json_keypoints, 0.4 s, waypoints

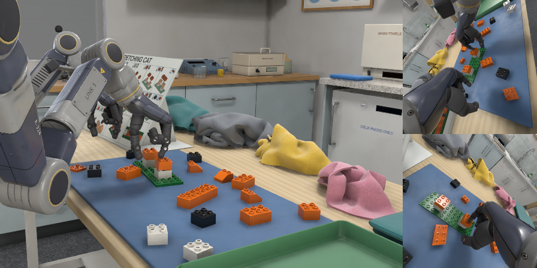R 449 75 75, -4 -1 -100, 100 -7 -4, 23, tips 15 20 124, 15 72 125, 6 43 74, -10 40 66, -21 39 60. L 406 262 89, 0 0 -100, -64 77 0, 27, tips 15 -18 124, 15 -76 125, 6 -44 75, -10 -40 66, -22 -40 60. Base. Camera 44 -829 338, 50 84 -22, 86 -51 2
{"right": {"points": [454.0, 77.1, 195.1, 428.0, 76.7, 76.0, 470.6, 73.9, 74.4], "thumb": [14.8, 20.0, 124.4], "index": [14.9, 71.8, 124.9], "middle": [6.2, 43.5, 73.9], "ring": [-9.6, 40.3, 65.9], "little": [-21.5, 39.4, 60.0]}, "left": {"points": [406.1, 261.6, 208.8, 391.0, 279.7, 88.8, 421.3, 243.5, 88.8], "thumb": [14.7, -17.6, 124.4], "index": [15.3, -76.1, 125.4], "middle": [6.3, -43.7, 74.9], "ring": [-9.7, -40.3, 66.1], "little": [-21.5, -39.5, 59.7]}, "base": [0.0, 0.0, 0.000]}

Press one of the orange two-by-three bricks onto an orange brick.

{"right": {"points": [455.7, 75.2, 198.9, 432.9, 76.1, 79.1, 476.3, 73.2, 78.8], "thumb": [14.9, 20.1, 124.4], "index": [14.9, 72.8, 124.9], "middle": [6.1, 43.7, 74.0], "ring": [-9.7, 40.3, 66.0], "little": [-21.4, 39.4, 60.1]}, "left": {"points": [406.3, 261.5, 208.6, 391.3, 279.6, 88.6, 421.4, 243.6, 88.6], "thumb": [14.8, -17.4, 124.4], "ring": [-9.8, -40.4, 66.1], "little": [-21.4, -39.5, 59.7]}, "base": [-0.2, 0.1, 0.000]}
